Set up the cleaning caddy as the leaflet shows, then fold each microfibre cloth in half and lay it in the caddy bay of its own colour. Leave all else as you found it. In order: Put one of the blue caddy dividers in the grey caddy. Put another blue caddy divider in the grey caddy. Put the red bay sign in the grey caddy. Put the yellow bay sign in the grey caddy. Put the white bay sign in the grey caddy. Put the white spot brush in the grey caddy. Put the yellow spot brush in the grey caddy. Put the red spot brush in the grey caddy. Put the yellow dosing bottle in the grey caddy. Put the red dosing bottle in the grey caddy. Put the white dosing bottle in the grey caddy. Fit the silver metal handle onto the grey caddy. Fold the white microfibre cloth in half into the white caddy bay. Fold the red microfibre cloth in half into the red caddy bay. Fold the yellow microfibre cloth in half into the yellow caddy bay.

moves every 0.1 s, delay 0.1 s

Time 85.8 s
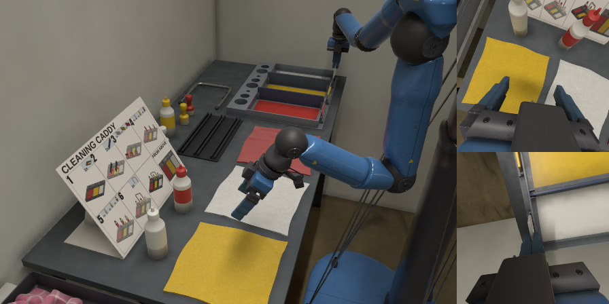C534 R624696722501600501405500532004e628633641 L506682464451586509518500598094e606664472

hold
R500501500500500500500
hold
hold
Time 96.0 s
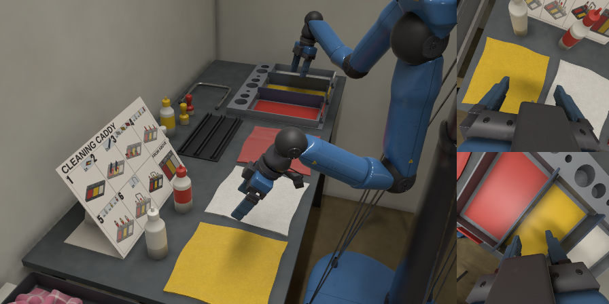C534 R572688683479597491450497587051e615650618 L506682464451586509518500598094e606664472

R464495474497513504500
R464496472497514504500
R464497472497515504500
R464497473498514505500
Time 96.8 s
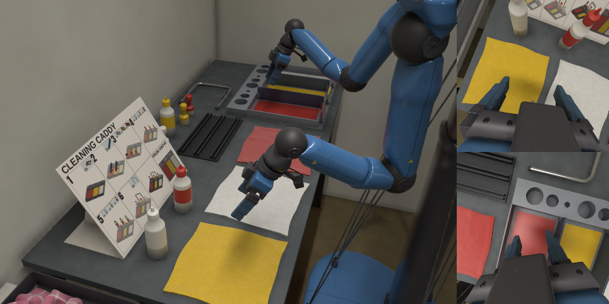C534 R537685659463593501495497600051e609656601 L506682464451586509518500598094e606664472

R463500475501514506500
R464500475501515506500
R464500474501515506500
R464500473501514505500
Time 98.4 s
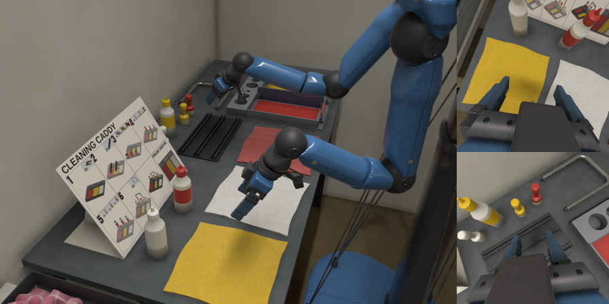C534 R483685620454579540566500575051e588652582 L505682464451586509518500598094e606664472

hold
hold
B500499501
B500494508
B501485520
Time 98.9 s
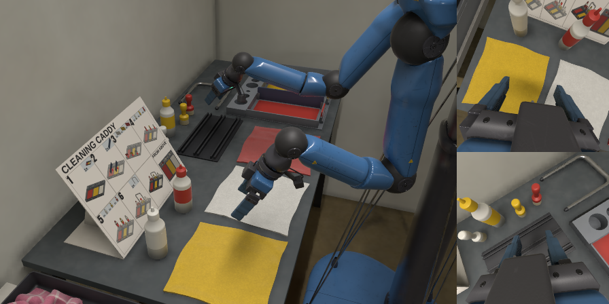C534 R483685620454579540566500576051e588652582 L506682464451586509518500598094e606664473

B503474534
B504464546
B505456557
B506451565
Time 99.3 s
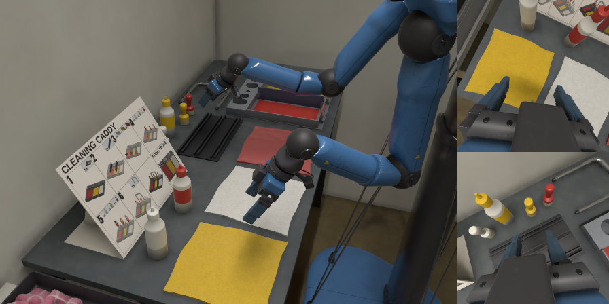C534 R475685613449579534556500583051e582652590 L515682462450586503506500600094e616664484

B506448569
B506447570
B507448570
B507451566
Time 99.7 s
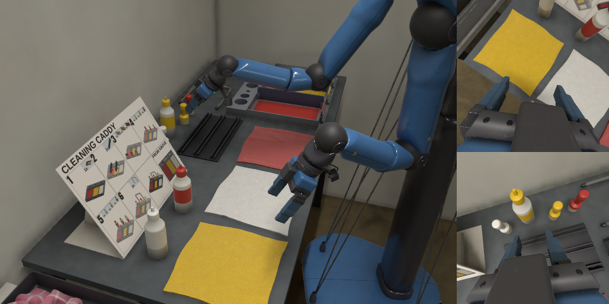C534 R462685601443579522537500593051e571652600 L534682461450586493485500599094e627664504

B505457558
B504464548
B503473536
B501483522
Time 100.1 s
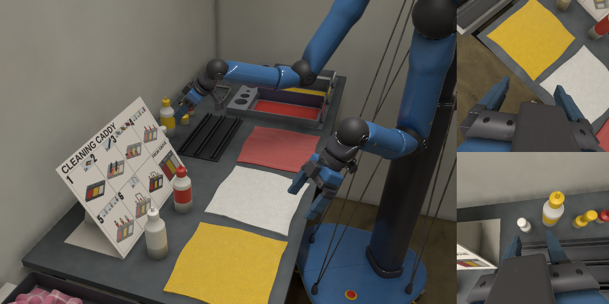C534 R453685590440579513522500597051e564652605 L546681463452586485470500595094e631664517

B500494509
hold
hold
hold
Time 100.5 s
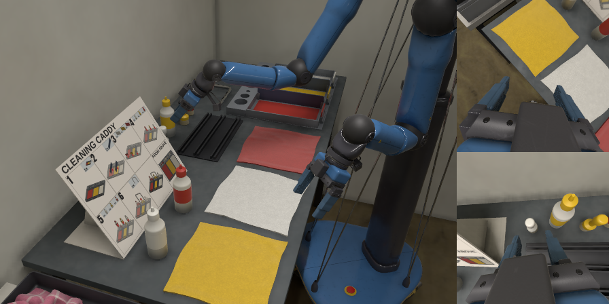C534 R452685586440579511518500598051e561652606 L549682463453586483466500594094e632664521

hold
hold
hold
hold
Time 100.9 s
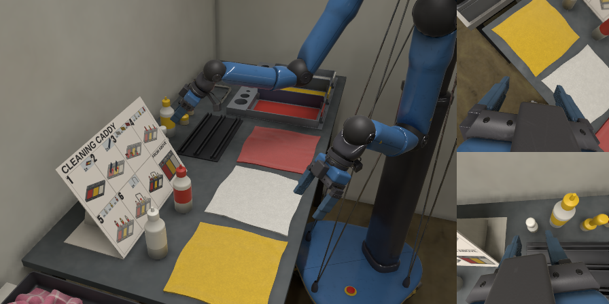C534 R452685586440579511518500598051e562652606 L549682463453586483466500594094e632664521

hold
hold
hold
hold
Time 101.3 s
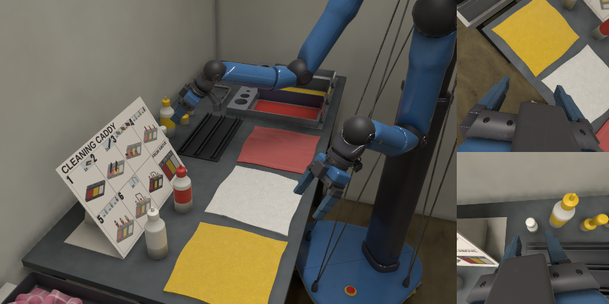C534 R452685586440579511518500598051e562652606 L549682463453586483466500594094e632664521

hold
hold
R497504500
R493508500
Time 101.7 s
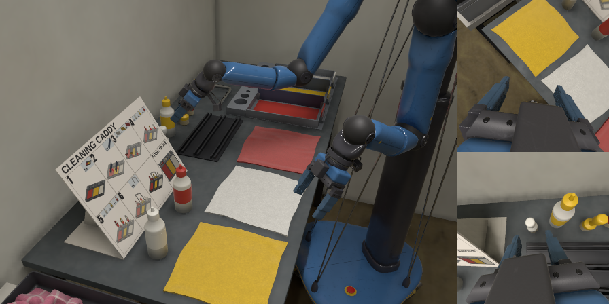C534 R452685586440579511518500598051e561651606 L549682463453586483466500594094e632664521

R488512501
R485517501500501500500
R484519501
R484520501
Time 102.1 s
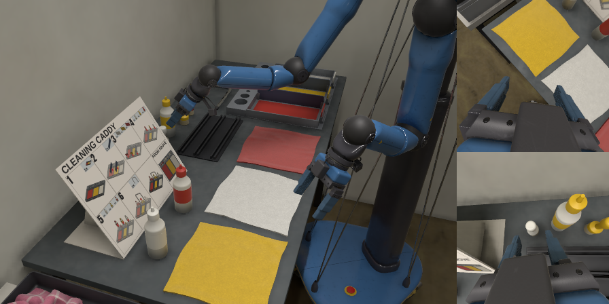C534 R447691586440579512519500598051e558649605 L549682463453586483466500594094e632664521

R483520501
R484519501
R486517502
R488514503
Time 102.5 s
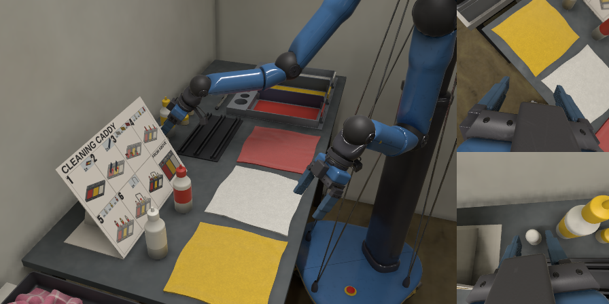C534 R439700587440579512519500598051e550644604 L549682463453586483466500594094e632664521

R491510502
R494506501
hold
R500500500
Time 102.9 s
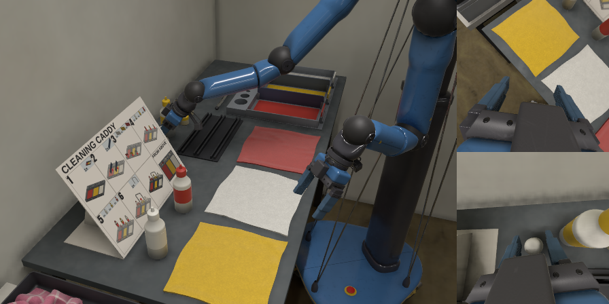C534 R435705588440579512519500598051e544639603 L549682463453586483466500594094e632664521

hold
hold
hold
R500500500500501500460
R500500500500501500460
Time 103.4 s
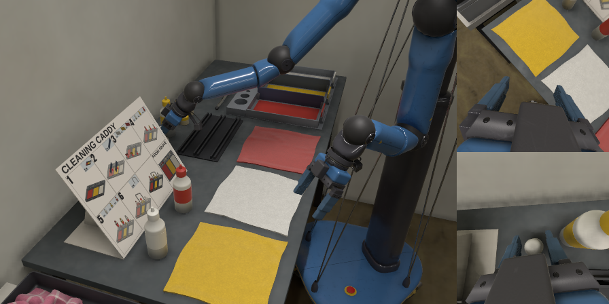C534 R435705588440579512520500598051e544639603 L549682463453586483466500594094e632664521

R500499500500500500460
R500499500
hold
R500500500500500500460
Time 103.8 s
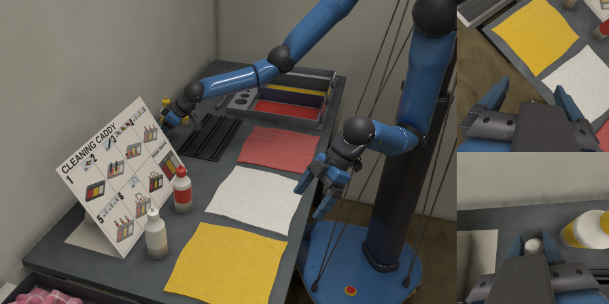C534 R435705588440579512520500598028e544638603 L549682463453586483466500594094e632664521

hold
hold
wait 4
R502491499
R505481499
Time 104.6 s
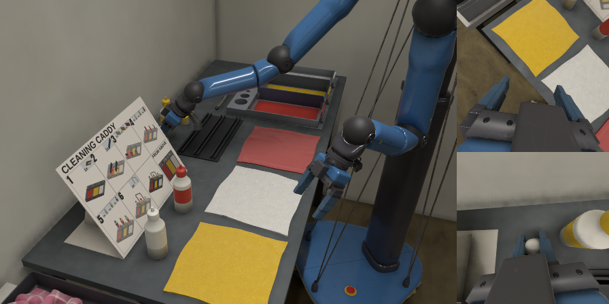C534 R435703588440579512520500598027e545639603 L549682463453586483466500594094e632664521

R514476499500501500500
R525475501
R536481504500503500500
R542489508500504500500
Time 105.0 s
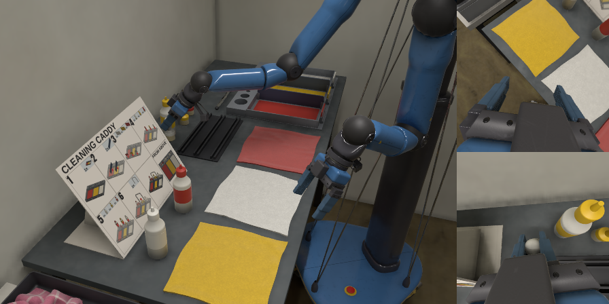C534 R443694588440579513521500598027e552646605 L549682463453586483466500594094e632664521

R542494515500505500500
R539496522500506500500
R531498532501506500500
R525500540501506500500
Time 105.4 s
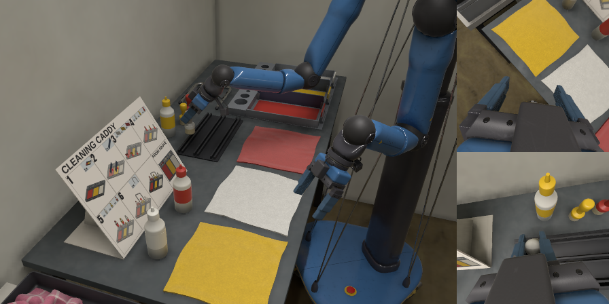C534 R462691598441579518529500596027e572657611 L549682463453586483466500594094e632664521

R522500543500506500500
R521500543500506500500
R520499542501506500500
R521499542501506500500
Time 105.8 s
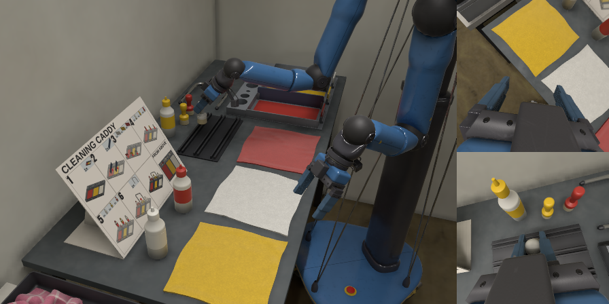C534 R472691617443579523538500593027e582661617 L549682463453586483466500594094e632664521

R521500542500506500500
R520501542500506500500
R520500542500506500500
R521500542500505500500
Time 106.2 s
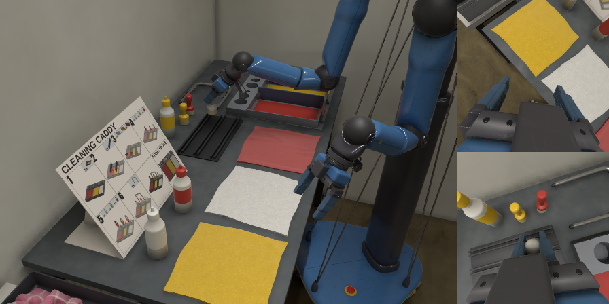C534 R481691635445579527546501589027e591663621 L549682463453586483466500594094e632664521

R520501543501505500500
R519501543501506500500
R520500543500506500500
R520500543500506500500
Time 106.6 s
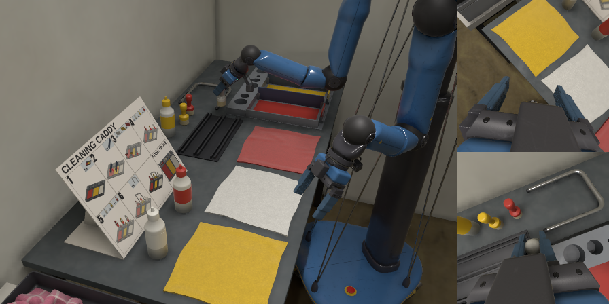C534 R489692652447579531552501586027e596664622 L549682463453586483466500594094e632664521

R519499543501506500500
R518499543501506499500
R518500543500506499500
R519500542500506500500
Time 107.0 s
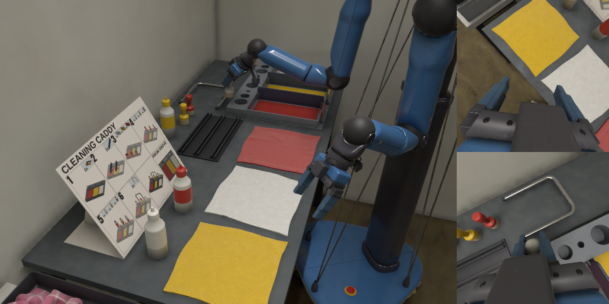C534 R497692671451579536559500581027e599664623 L549682463453586483466500594094e632664521

R521500541501505500500
R522500541501505500500
R521500541500506500500
R521499542500506500500
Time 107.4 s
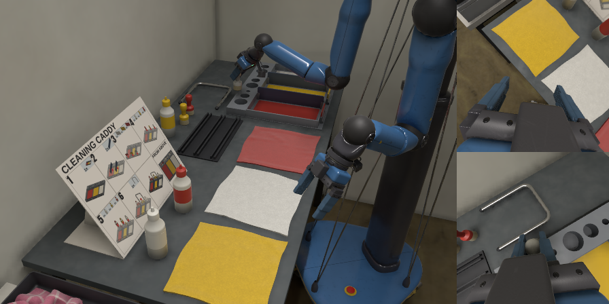C534 R507692690453579540565500576027e600664624 L549682463453586483466500594094e632664521

R521499542500506500500
R520500542501506500500
R519500542501506499500
R520500542500506499500
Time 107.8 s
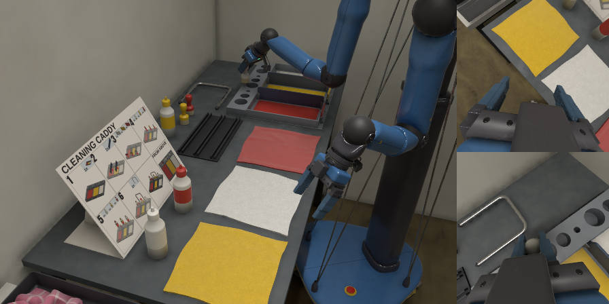C534 R516692709457579544572500570027e598663628 L549682463453586483466500594094e632664521

R519500543500506500500
R519500543500506500500
R521500541500505500500
R522500541500505500500
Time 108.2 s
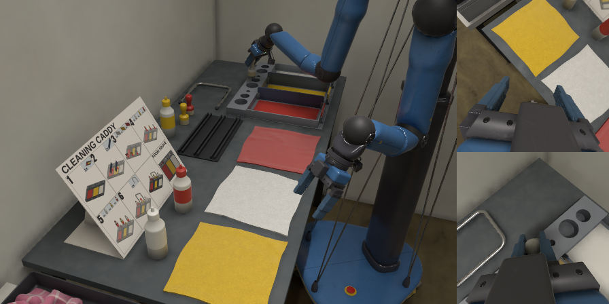C534 R526692730461579547578501563027e593662638 L549682463453586483466500594094e632664521

R522499542501506500500
R521498542501506500500
R521499542500506499500
R521500541500506499500
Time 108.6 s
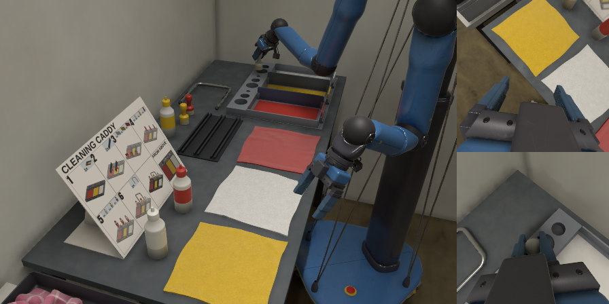C534 R534692747465579550583501556027e592660646 L549682463453586483466500594094e632664521

R519502536500505500500
R516504529500503500500
R512505519
R509506509501501500500
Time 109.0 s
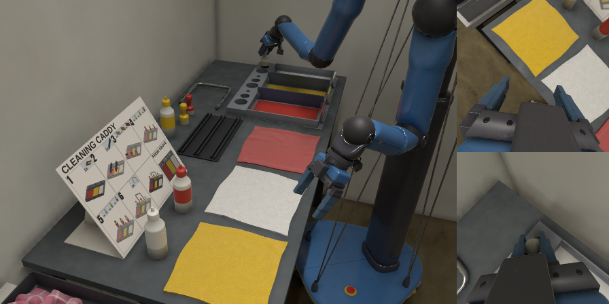C534 R542694762469579552586500551027e590656656 L549682463453586483466500594094e632664521

R504503503
R501501500
hold
hold
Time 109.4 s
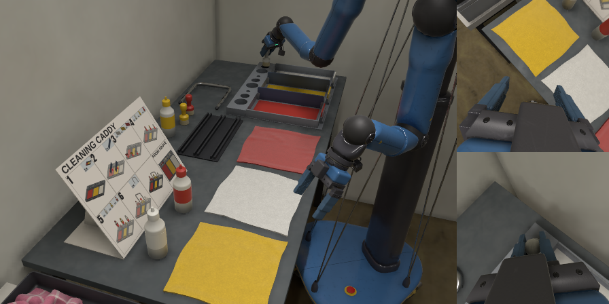C534 R543695763469579553586500551027e591655658 L549682463453586483466500594094e632664521

hold
R500500500
R499500500
R498501500
R498501499
hold
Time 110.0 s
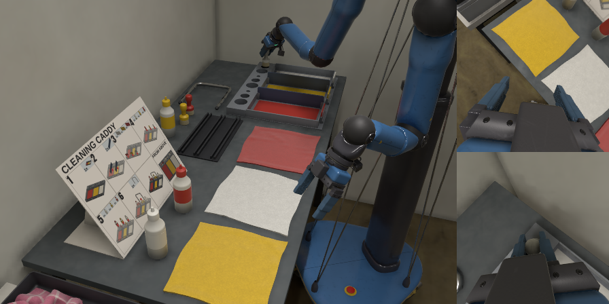C534 R543695763469579553586500551027e590655658 L549682463453586483466500594094e632664521

R499500499
R499501499
R499501499
hold
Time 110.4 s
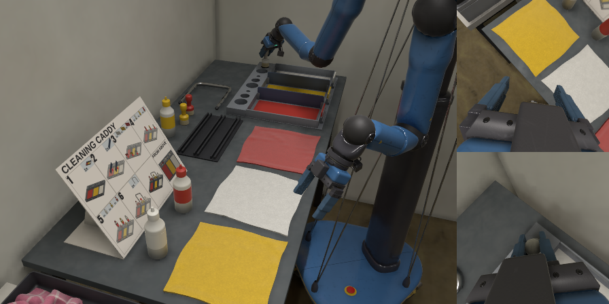C534 R542696763469579553586500551027e590655657 L549682463453586483466500594094e632664521

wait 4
R500500500
R500501500
R500502500
R500503500
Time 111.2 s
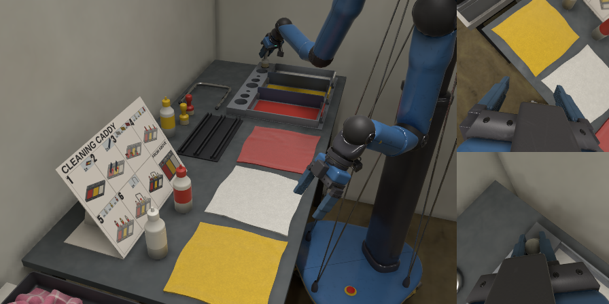C534 R542697763469579553586500551027e590655657 L549682463453586483466500594094e632664521

R500504500
R501504500
R501504500
R500505500
